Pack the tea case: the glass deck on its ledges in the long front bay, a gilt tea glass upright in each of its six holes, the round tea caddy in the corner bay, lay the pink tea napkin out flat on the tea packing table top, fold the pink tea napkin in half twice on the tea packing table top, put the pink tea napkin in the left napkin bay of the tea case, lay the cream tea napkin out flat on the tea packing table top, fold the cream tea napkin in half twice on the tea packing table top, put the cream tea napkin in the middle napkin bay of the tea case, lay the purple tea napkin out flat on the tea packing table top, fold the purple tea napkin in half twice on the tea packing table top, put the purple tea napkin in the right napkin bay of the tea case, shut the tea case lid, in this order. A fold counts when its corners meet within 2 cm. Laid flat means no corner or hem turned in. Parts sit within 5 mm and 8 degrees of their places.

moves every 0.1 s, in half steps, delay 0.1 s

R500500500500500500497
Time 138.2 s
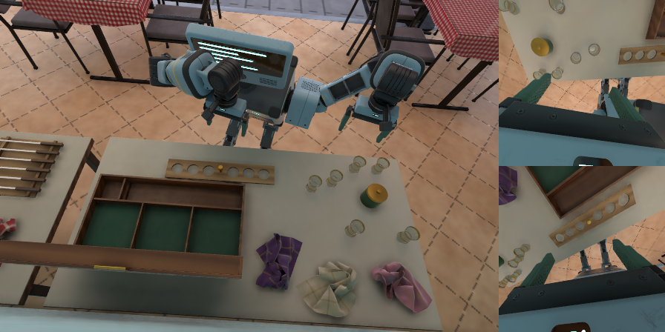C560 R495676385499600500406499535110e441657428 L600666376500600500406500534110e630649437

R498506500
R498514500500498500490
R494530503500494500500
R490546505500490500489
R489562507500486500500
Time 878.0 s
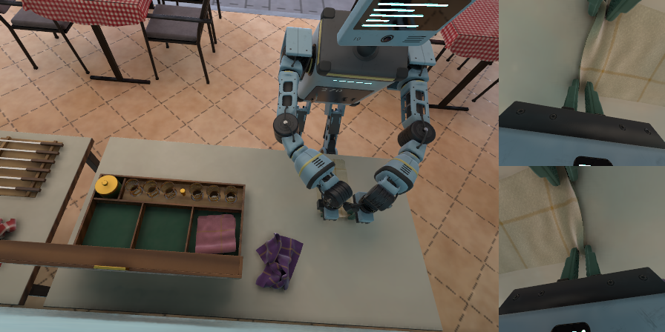C560 R594759344507600503494503400013e550701407 L622758341493600505506495600013e674695399

hold
R500506500500500500496 L502508500500500500496
L502508500500500500504
L502506500500500500490
hold
R498508498500500500497 L502506498500500500506
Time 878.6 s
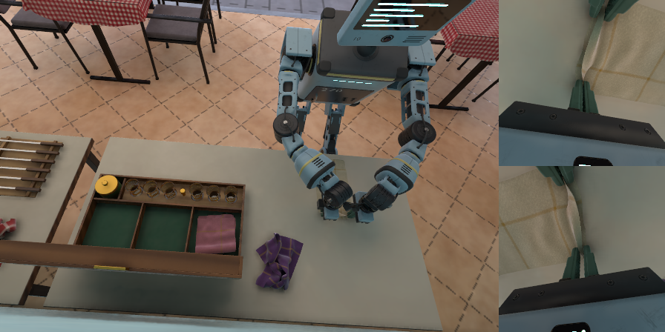C560 R594758344507600503494503400009e550701407 L622758341493600505506496600002e674695399

hold
R498506500502500500504
L502508500500500500497
R500506500500500500500
L502506500500500498505
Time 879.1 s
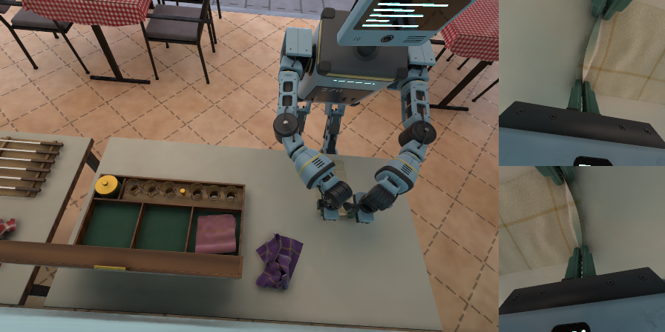C560 R594758344507600503494503400004e550701407 L622758341492600505506496600002e674695399

L502506498502500498506
R500508500
R500508500500500500495 L500506500500500500495
R500506500
hold
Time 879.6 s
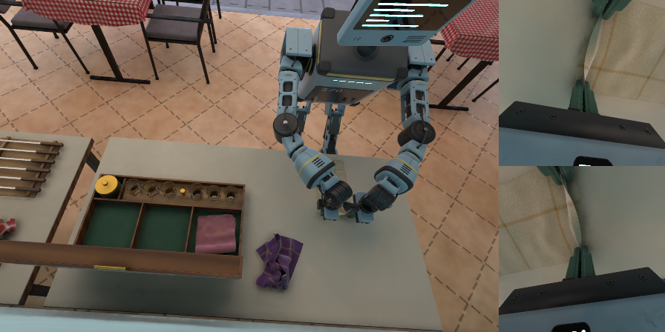C560 R594758344507600502494503400002e550701407 L622758341493600505506495600002e674695399

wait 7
R498506500
R498504502 L502504500
R500498502 L502500502
R500494504 L502494504
R501488506 L503488506
R499486506 L501486508
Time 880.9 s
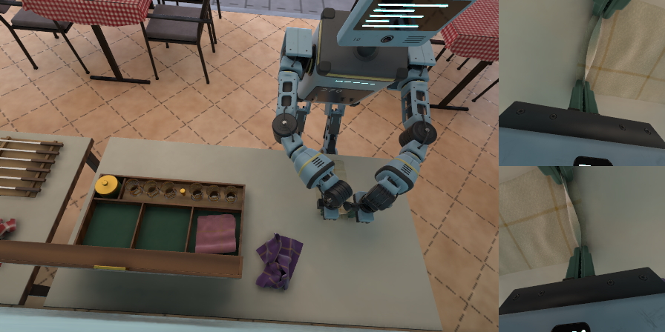C560 R594758344507600503494503400002e549701407 L622758342493600505506495600002e675695399

R499488506502500500500 L501486506
R499490506 L500488504
R500492504 L500492504
L500496504
hold
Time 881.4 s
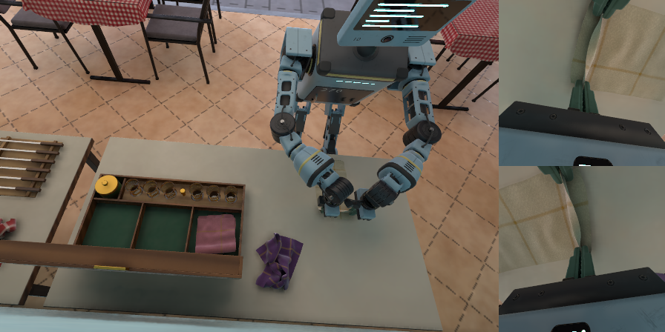C560 R594755346507600503494504400002e547700407 L622754343493600505506495600002e678694398

hold
hold
R498502498498500500500 L500502498498500500500
R498502496496500500500 L500504496496500500500
R499506494494502501500 L501506494492500501500
R499510492490500501500 L501508492490500501500
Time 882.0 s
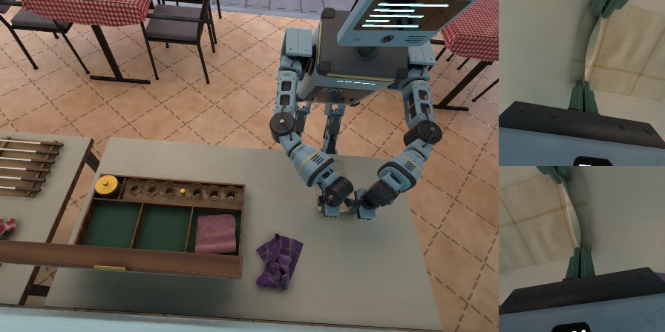C560 R594755345507600501494502400002e547700407 L622754343493600503506498600002e679694398

R499512492488500501500 L499510492490500501500
R497510492490500501500 L499512492490500501500
R499508492492500501500 L499508492492498501500
R499504494494500501515 L501504494494498501516
R500502498
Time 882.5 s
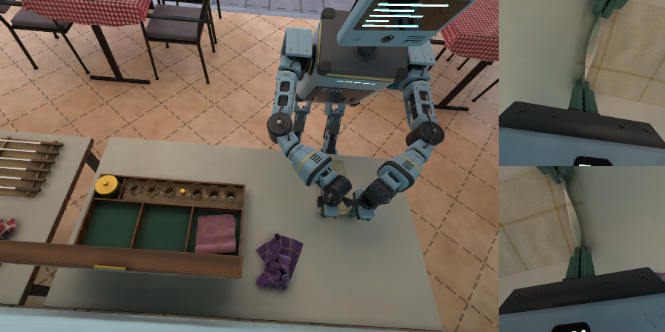C560 R594757343506600493494493400003e544702408 L622757341492600494505506600003e682695398

hold
L498500500
R500500500500500500517 L498500500500500500516
hold
hold
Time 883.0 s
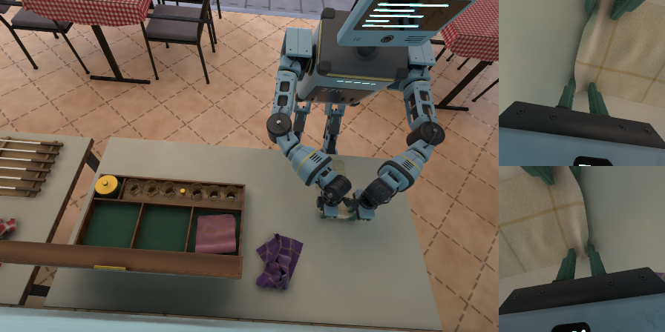C560 R594758343506599492494492400034e544702408 L622757341493600494505507600034e682695398

hold
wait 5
R500500498 L500500498498500500500
R500500496498500500500 L499500494
R501500492494500501500 L501500490496500500500
R499500488494500501500 L499500488494500501500
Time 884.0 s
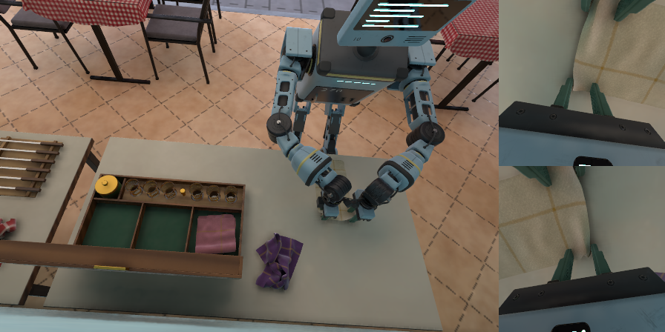C560 R594758342506599490494490401034e544702408 L622757339492599492505509600034e682695398

R498500482492500501500 L499500484492500501500
R498498480492500501500 L498498480492500501500
R498498478494500501500 L498498476494500501500
R500498476496500500500 L498498476496500500500
R500496478496500500500 L498496478496500500500
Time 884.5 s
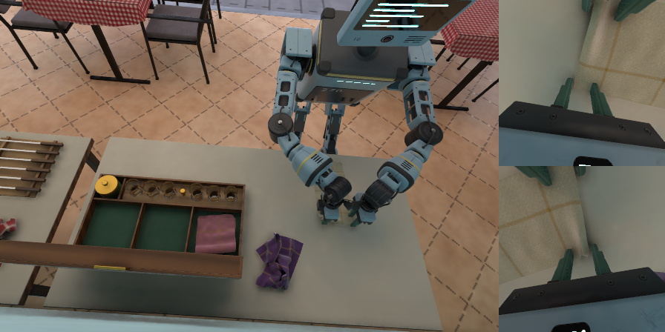C560 R593757336506599485494485401034e547701407 L622756334492599486505514599034e679695398

R500492482 L499492484498502500504
R501484490 L499484490498500500500
R500478498 L500478496498500500497
R498474500 L500476500
R498474500500500500505 L500474502
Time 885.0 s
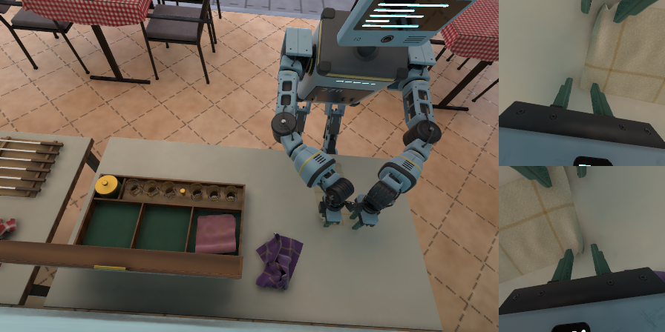C560 R593753334506598484494484402034e548700407 L622752331492598484505516599035e677693398

R500474502 L500474500
R500476502500500500497 L500476500
R500478500 L500478500
R500482500 L500480500
R500486500 L500486500
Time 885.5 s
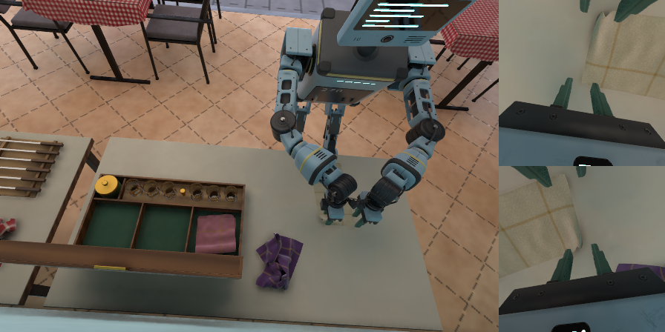C560 R593747334506598483494484402036e547697406 L622746332492598484505516599035e678690398

R500492500 L500492500e502488500
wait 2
R500500500
hold
R500500500500500500497
R500502500
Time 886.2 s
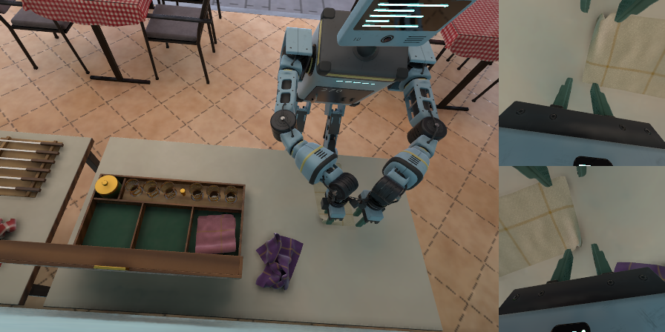C560 R593745334506598483494484402036e547696406 L622744332492598484505516599035e679688397

R500506500502500500489
R500512500504500502500
R498514500504500502478
R496518502504500502500
R496520500506500503493
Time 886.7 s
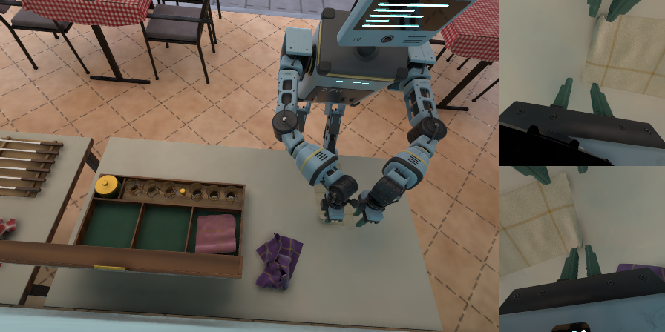C560 R593748334505599486494487401014e549697406 L622744332492598484505516599035e678688397

R498520500
R498516500504500502500
R496510500
R500506500502502502500
R500506500
